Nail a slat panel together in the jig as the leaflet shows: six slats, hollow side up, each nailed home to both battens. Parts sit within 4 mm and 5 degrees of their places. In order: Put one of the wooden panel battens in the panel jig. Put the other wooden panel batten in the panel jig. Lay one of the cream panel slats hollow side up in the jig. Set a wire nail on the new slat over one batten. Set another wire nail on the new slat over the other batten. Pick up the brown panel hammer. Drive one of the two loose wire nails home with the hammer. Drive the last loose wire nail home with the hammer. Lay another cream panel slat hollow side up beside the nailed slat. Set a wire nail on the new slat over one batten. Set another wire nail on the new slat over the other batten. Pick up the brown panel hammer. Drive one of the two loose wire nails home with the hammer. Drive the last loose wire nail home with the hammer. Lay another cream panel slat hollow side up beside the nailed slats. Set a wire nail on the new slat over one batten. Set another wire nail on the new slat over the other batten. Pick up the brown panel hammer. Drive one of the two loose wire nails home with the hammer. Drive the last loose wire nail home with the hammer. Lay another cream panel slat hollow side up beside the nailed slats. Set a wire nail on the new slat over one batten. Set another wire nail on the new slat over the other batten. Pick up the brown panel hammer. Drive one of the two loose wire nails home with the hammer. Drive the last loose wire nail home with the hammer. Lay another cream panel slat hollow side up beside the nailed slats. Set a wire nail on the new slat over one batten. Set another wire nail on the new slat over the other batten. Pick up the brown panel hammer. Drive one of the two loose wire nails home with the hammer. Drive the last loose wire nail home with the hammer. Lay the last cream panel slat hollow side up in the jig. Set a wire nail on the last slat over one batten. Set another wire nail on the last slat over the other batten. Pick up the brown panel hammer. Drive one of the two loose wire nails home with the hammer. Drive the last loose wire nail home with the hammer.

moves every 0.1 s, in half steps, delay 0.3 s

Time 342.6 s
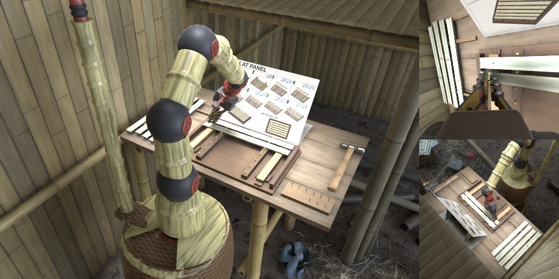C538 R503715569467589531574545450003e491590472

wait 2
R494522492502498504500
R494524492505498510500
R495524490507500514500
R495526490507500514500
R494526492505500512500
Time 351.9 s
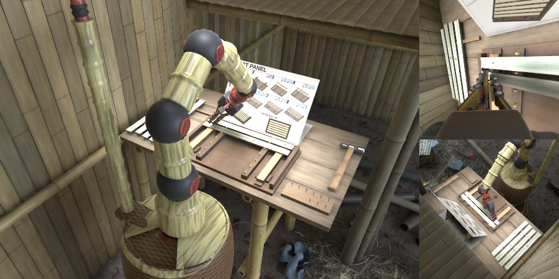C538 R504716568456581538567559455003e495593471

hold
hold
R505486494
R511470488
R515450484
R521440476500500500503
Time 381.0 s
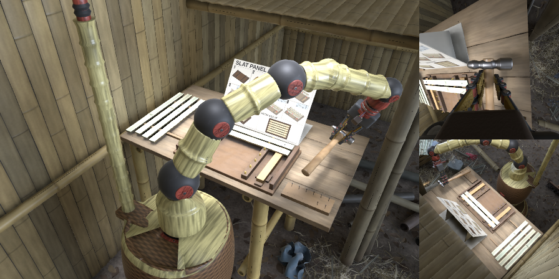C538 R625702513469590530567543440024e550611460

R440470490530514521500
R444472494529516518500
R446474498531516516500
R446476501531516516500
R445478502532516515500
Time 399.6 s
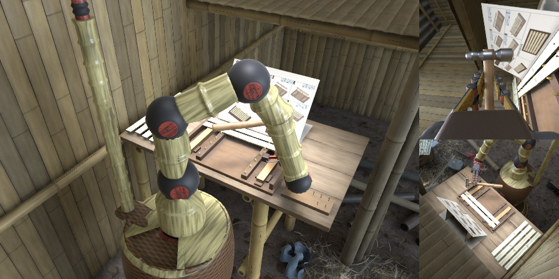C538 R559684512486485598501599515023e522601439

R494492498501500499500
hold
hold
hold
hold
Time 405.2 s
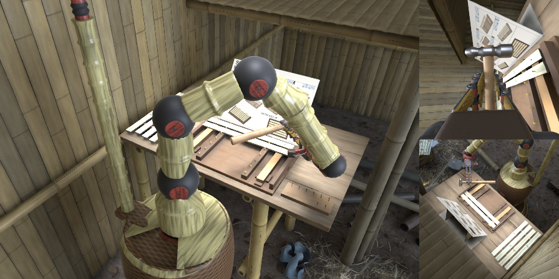C538 R574688511468516593514598488022e527599439

R558506492471486485500
R558506492472486483500
R556506494472484483500
R556508496472484483500
R555508498472484483500
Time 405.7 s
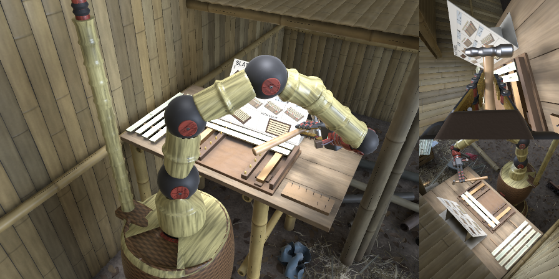C538 R591691510458545579529589465022e534600442

R554510499472484486500
R554512499472484486500
R553516504473486482500
R554518508475486478500
R555520511477488475500
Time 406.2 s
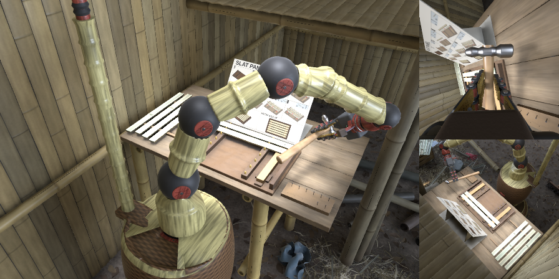C538 R606694509455569557547572449022e543604448

R555524514478488473500
R552528517478488470500
R551532518478488470500
R551532521480490469500
R550534522478490470500
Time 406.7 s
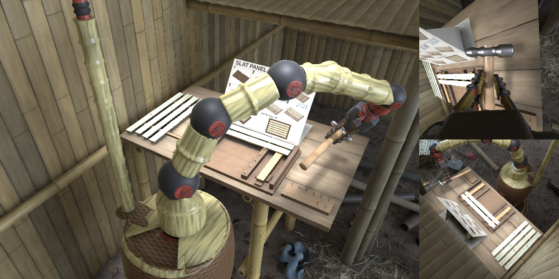C538 R622701511465588533565548441022e550610457

R548532524478488470500
R547536523480488472500
R542544519483490474500
R534554516486492480500
R519560509492496488500
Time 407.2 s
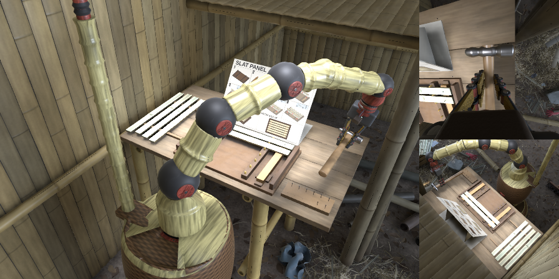C538 R636711517486598511580517442022e552616468

R504558504
R497542497
R494524498
R494508498
hold
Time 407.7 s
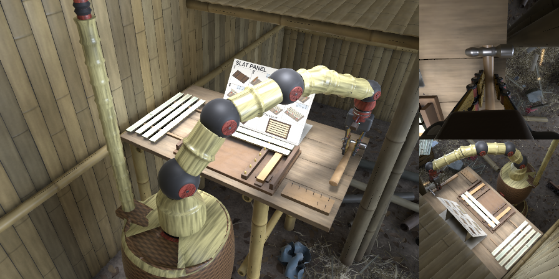C538 R644724520500600499584500446022e554625474

hold
hold
R499496499500500500520
hold
hold
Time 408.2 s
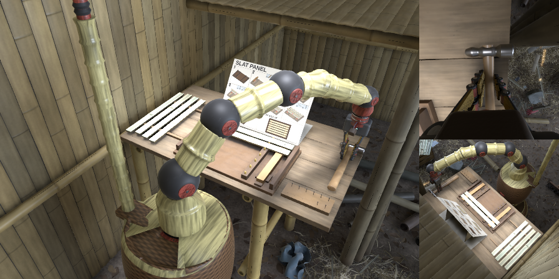C538 R644730520500600500584500446022e555626475

R497496500
hold
hold
hold
hold
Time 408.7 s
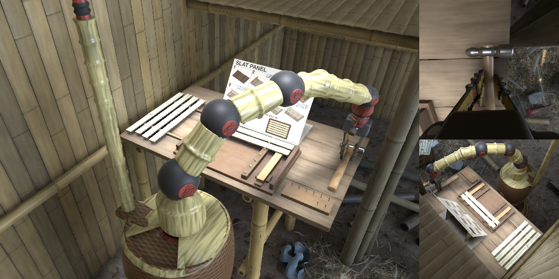C538 R644730520500600500584500446027e555626475

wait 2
R499482499
R499464501
R506446511
R511442521500502500500
R514454526500504500500
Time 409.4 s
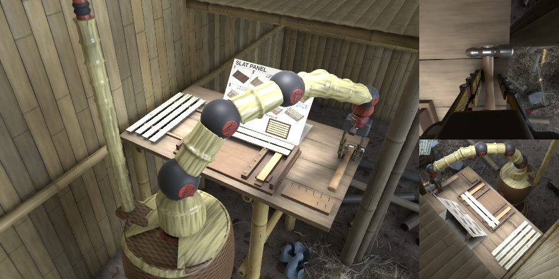C538 R644730520500600500584500446042e555626475

R513470522
R505484512500502500500
hold
hold
hold
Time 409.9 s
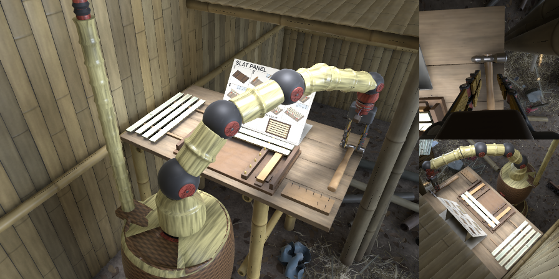C538 R647719525500600500583500444042e556626477

hold
hold
hold
hold
R500512500
R503530500
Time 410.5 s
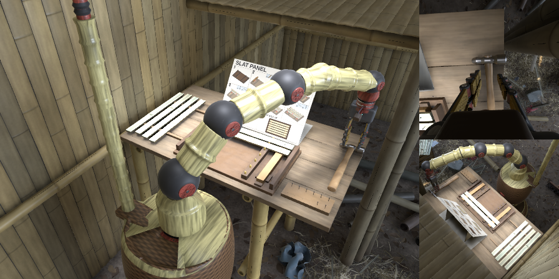C538 R648718526500600500583500444042e556626477

R504542498
R501540499
R499536499
R497528500
R496516499
hold
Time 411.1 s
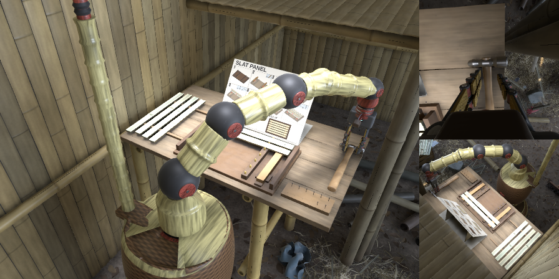C538 R649726526500600500583500444042e558631478

hold
R497496500500500500460
R497498500500500500460
R497496500500500500460
hold
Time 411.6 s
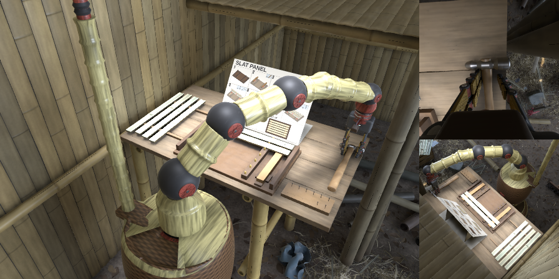C538 R649730526500600500583500444042e559632478

R497494497500500500462
R497496497
hold
hold
hold
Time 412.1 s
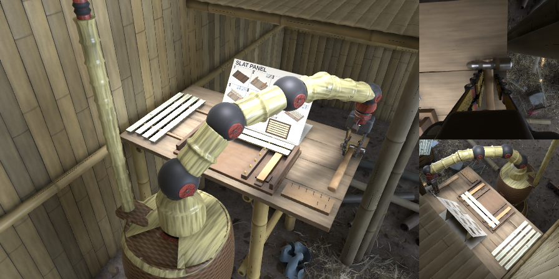C538 R649730526500600500583500444025e559632478

hold
R497474500
R496450499
R487420494504502501500
R472406486507502507500
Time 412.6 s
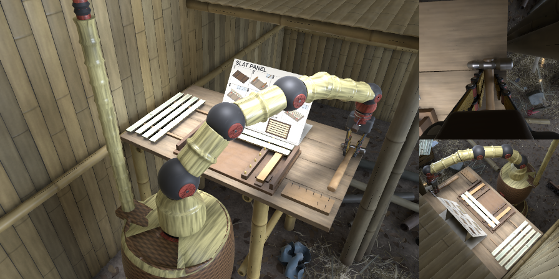C538 R649730526500600500583500444024e559632478

R455416476515506516500
R441436470520510526500
R435452464523510531500
R435452464525510530500
R433452465525510530500
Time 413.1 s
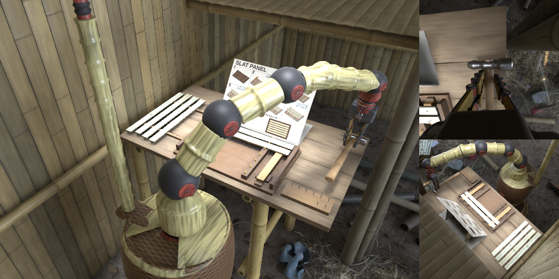C538 R645716524497600504582505443024e555622473

R430450465525510530500
R427452468523510531500
R427456473523510531500
R432462480524510527500
R434466484527512524500
